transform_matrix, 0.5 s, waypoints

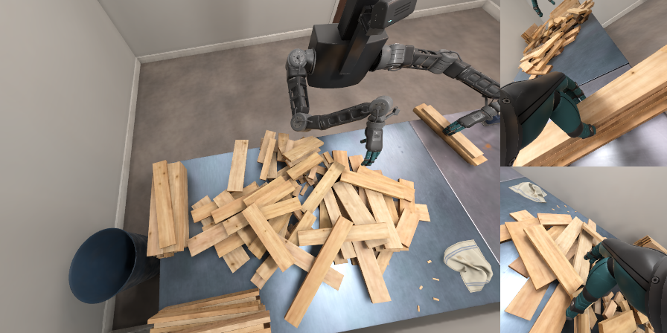R 548 37 1020, 0 0 -100, 100 0 0, 96, tips 15 -12 123, 21 106 124, 4 106 125, -13 107 122. L 336 650 862, -1 -1 -100, -38 93 0, 52, tips 15 -12 125, 21 -79 125, 4 -79 125, -12 -79 121. Base. Camera 941 -465 1809, -39 -5 -92, 1 100 -6
right matrix: -0.001 1.000 0.000 0.548 1.000 0.001 0.000 0.037 0.000 0.000 -1.000 1.020; gripper: 0.096; thumb: 0.015 -0.012 0.123; index: 0.021 0.106 0.124; middle: 0.004 0.106 0.125; ring: -0.013 0.107 0.122
left matrix: -0.926 -0.377 -0.007 0.336 -0.377 0.926 -0.006 0.650 0.009 -0.003 -1.000 0.862; gripper: 0.052; thumb: 0.015 -0.012 0.125; index: 0.021 -0.079 0.125; middle: 0.004 -0.079 0.125; ring: -0.012 -0.079 0.121
base: 0.000 0.000 0.000

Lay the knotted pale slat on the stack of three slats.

right matrix: 0.000 1.000 0.000 0.548 1.000 0.000 0.000 0.037 0.000 0.000 -1.000 1.020
left matrix: -0.926 -0.378 -0.005 0.335 -0.378 0.926 -0.007 0.649 0.007 -0.005 -1.000 0.894; gripper: 0.085; thumb: 0.015 0.005 0.124; index: 0.021 -0.096 0.126; middle: 0.004 -0.096 0.125; ring: -0.013 -0.096 0.121
